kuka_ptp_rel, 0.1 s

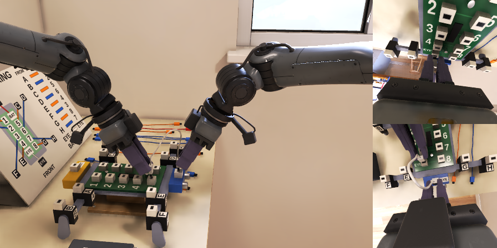R joints 29 7 -57 70 -55 -34 19, 401 107 116, -1 50 -86, 100 1 0, 13. L joints 20 47 -50 89 -57 -10 14, 377 193 110, 1 -51 -86, 100 1 0, 13. Torso joints 661. Base. Camera -312 14 504, 92 11 -38, 12 -99 0

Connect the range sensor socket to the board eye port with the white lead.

R: PTP_REL {A1 -0.07, A2 -0.03, A3 -0.10, A4 -0.20, A5 0.24, A6 0.10, A7 -0.22}
R: GRIP(0.0)
L: PTP_REL {A1 -0.04, A2 -0.07, A3 -0.05, A4 -0.18, A5 0.10, A6 0.03, A7 -0.15}
L: GRIP(0.5)
